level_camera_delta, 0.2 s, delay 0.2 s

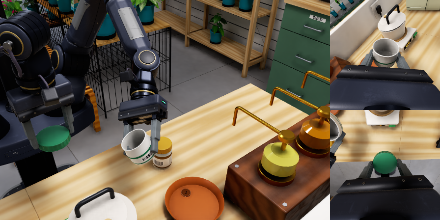R -241 434 500, 0 100 0, -77 0 -64, 68. L -56 488 511, -2 48 -88, -88 41 25, 60. Camera 624, 0 59 80, 100 0 0

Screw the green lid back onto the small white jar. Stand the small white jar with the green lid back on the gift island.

R552501537500473500490 L411525534490484543490
